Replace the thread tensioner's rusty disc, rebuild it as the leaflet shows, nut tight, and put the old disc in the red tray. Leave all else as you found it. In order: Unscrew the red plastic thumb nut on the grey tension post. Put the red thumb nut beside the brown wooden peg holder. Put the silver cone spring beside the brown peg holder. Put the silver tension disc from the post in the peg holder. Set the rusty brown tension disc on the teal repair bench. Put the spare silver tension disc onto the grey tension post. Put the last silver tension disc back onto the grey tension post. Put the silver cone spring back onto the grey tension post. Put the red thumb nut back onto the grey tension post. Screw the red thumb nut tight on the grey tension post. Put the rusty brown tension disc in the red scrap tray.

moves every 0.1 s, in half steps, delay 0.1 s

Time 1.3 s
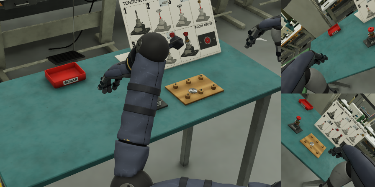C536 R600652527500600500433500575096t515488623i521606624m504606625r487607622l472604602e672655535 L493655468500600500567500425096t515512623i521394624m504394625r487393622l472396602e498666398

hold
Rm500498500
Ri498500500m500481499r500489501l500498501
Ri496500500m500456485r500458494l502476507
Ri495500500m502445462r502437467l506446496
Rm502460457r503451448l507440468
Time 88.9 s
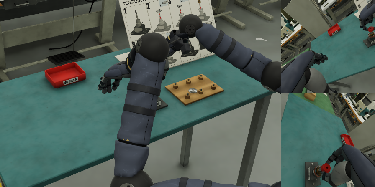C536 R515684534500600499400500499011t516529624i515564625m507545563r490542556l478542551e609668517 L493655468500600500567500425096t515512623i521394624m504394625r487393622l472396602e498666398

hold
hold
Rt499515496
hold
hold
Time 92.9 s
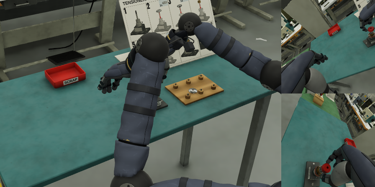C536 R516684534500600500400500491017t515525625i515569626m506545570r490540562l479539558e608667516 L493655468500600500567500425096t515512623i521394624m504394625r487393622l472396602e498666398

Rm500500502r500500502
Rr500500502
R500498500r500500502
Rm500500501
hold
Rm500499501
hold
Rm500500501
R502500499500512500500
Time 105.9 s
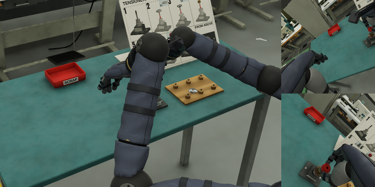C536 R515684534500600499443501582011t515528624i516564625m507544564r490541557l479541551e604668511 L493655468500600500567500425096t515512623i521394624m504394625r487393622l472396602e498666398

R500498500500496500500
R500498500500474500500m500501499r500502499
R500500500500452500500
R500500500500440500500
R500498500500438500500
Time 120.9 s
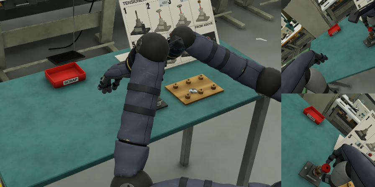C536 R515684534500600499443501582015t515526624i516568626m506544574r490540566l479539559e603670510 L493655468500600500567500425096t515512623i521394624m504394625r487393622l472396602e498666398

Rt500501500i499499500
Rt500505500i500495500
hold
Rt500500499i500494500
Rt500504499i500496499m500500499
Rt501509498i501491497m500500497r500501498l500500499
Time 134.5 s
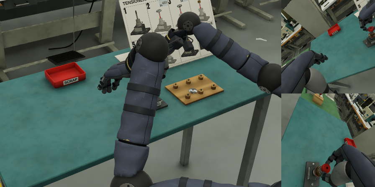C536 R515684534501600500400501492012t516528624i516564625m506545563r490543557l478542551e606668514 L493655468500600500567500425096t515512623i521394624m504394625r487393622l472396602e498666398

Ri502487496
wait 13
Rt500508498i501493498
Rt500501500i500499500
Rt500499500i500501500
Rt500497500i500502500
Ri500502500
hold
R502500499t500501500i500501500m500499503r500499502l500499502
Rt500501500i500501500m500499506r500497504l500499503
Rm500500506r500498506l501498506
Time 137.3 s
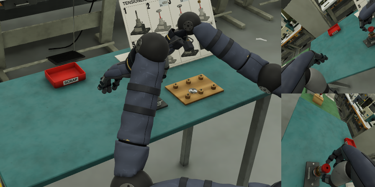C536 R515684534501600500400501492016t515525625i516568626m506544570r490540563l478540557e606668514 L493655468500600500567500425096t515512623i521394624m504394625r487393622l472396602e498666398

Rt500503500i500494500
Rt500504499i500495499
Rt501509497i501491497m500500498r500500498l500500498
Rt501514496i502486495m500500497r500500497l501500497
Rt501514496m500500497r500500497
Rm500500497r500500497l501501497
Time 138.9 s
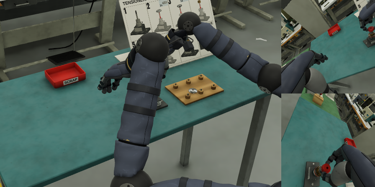C536 R515684534501600500400501492011t515528624i515564625m507544564r490541557l478541552e606668514 L493655468500600500567500425096t515512623i521394624m504394625r487393622l472396602e498666398

Rt501508498i501493498
Rt500501500i500499500m500500501
Rt500499500i500501500
Rt500497500i500502500
Rt500497500i500503500
hold
Ri500502500m500499503r500500502l500499502
Rm500499506r500499504l500498504
Rm500500506l500499503
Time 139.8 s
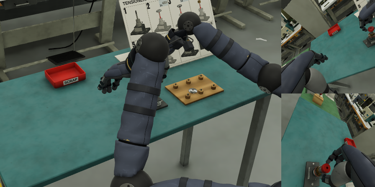C536 R515684534501600500400501492017t515524625i515568626m507544565r490542557l478541552e606668514 L493655468500600500567500425096t515512623i521394624m504394625r487393622l472396602e498666398

Rm500500506r500499506l501498503
Rm500500504l501499503
Rr500500504
Rm500500502l501500502
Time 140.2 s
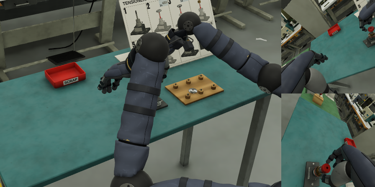C536 R515684534501600500400501492017t515524625i515569626m507543572r490540564l478539557e606668514 L493655468500600500567500425096t515512623i521394624m504394625r487393622l472396602e498666398

hold
R500500500500512500500r500500501l500500501
R500500500500536500500
R502500499500554500500
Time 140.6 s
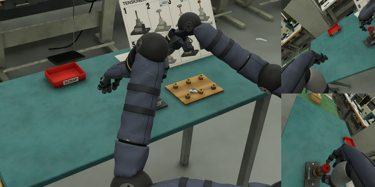C536 R515684534501600500400501499017t515524625i515569626m507543574r490540566l479539559e606669514 L493655468500600500567500425096t515512623i521394624m504394625r487393622l472396602e498666398

R502500499500560500500
R500500500500560500500
R499500498502560499500
R499500498502562499500
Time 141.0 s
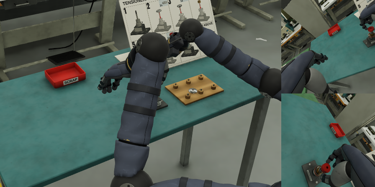C536 R516684534500600499410501543017t515524625i515569626m507543574r490540566l478539559e607673514 L493655468500600500567500425096t515512623i521394624m504394625r487393622l472396602e498666398

R499498498500562500500
R498498501500560500500
R500498500502548499500
R500500500502524499500
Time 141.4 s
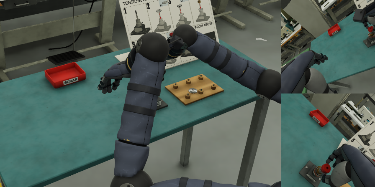C536 R515684534500600499438501578017t515524625i515569626m507543574r490540566l478539559e603672510 L493655468500600500567500425096t515512623i521394624m504394625r487393622l472396602e498666398

R500500500500506500500
R502500499
R502500499500500500500
hold
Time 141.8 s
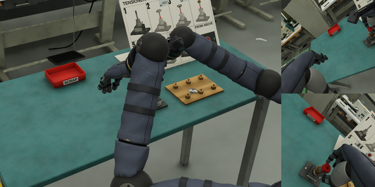C536 R515684533500600499443501582017t515524625i515569626m507543574r490540566l478539559e602671509 L493655468500600500567500425096t515512623i521394624m504394625r487393622l472396602e498666398

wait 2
Rt500504500i499496500
Rt500506500i500494500
Rt500506500i500494500
Rt500502500i500498500
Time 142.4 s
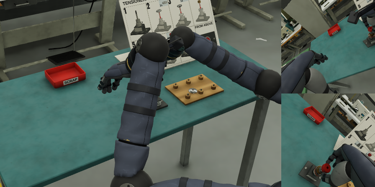C536 R515684534501600500443501582013t515527625i515566626m507543574r490540566l478539559e602671509 L493655468500600500567500425096t515512623i521394624m504394625r487393622l472396602e498666398

Rt501505498i501493498m499500499
Rt501510497i502488496m500500497r500500497l501501498
Rt501513496i502485495
Rm500500497r500500497l501501497
Rm500500497r500500497
Rm500500497l500500498
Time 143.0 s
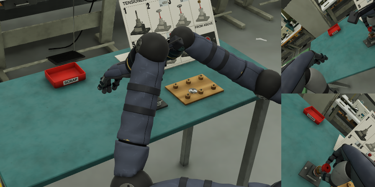C536 R515684534501600500443501582010t515529624i515564625m507543571r490540563l479540556e602671509 L493655468500600500567500425096t515512623i521394624m504394625r487393622l472396602e498666398

Rm500500497r500500497l500500498
hold
Rm500500497r500501497l500501498
hold
Rm500500497r500501497l500501498
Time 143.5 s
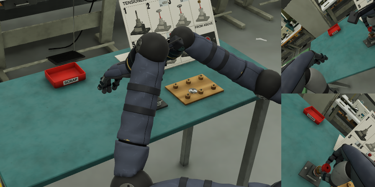C536 R515684534501600500443501582010t515529624i515564625m507544567r490541559l478540554e602671509 L493655468500600500567500425096t515512623i521394624m504394625r487393622l472396602e498666398

hold
hold
R502498499500494500500m500501499r500501499l500501499
R502498499500482500500
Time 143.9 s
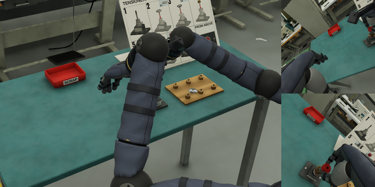C536 R515684534501600500443501582010t515529624i515564625m507544564r490541557l478541552e602671509 L493655468500600500567500425096t515512623i521394624m504394625r487393622l472396602e498666398

R502498499500472500500
R500498500500470500500
R500498500500470500500
R500498500498470501500
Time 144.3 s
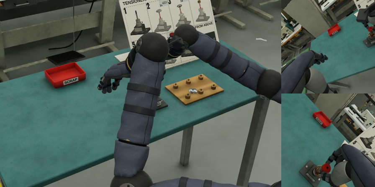C536 R515684534501600500428501569011t515529624i515564625m507545563r490542556l478542551e604672511 L493655468500600500567500425096t515512623i521394624m504394625r487393622l472396602e498666398

R500498500498470501500
R502498499500470500500
R502498499500470500500
R500498500500470500500
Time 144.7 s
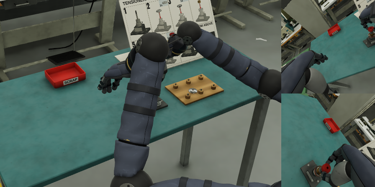C536 R515684534501600500414501550011t515529624i515564625m507545563r490542556l478542551e606673513 L493655468500600500567500425096t515512623i521394624m504394625r487393622l472396602e498666398

R500498500500470500500
R500498500498470501500
R500498500498470501500
R502498499500470500500
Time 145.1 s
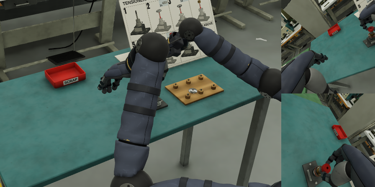C536 R515684534501600499404501529011t515528624i515564625m507545563r490542556l478542551e607673514 L493655468500600500567500425096t515512623i521394624m504394625r487393622l472396602e498666398

R502498499500470500500
R500498500500470500500
R500498500500470500500
R502498499498470501500
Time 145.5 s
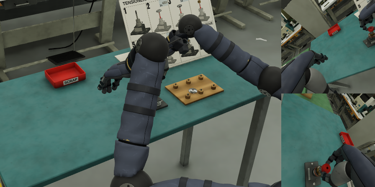C536 R515684534501600500400501506011t515528624i515564625m507545563r490542556l478542551e607671514 L493655468500600500567500425096t515512623i521394624m504394625r487393622l472396602e498666398

R500498500498474501500
R500498500
hold
hold
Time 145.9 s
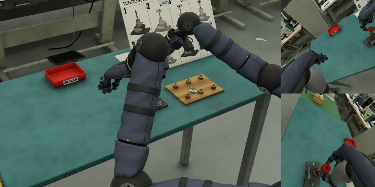C536 R515684534501600499400501492011t516528624i515564625m507545563r490542556l478542551e606668513 L493655468500600500567500425096t515512623i521394624m504394625r487393622l472396602e498666398

Rt500511497i501490497r500501500
Rt500504499i501496499
Rt500499500i500501500r500499500
Rt500498500i500502500r500499500
Rt500497500i500503500
hold
Rt500499500i500502500m500500501
Rm500499505r500498503l500499501
Ri500501500m500499507r500499506l501498505
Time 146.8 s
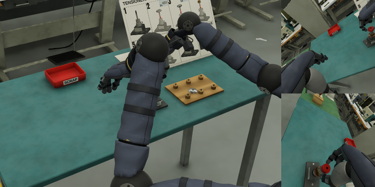C536 R515684534501600499400501492017t515524624i515568625m507544564r490542556l478542551e606668513 L493655468500600500567500425096t515512623i521394624m504394625r487393622l472396602e498666398

Rm500499507r500499505l500499504
Rm500500502l501499505
Rm499500502r500500502l501499504
Rm499500502r500500502
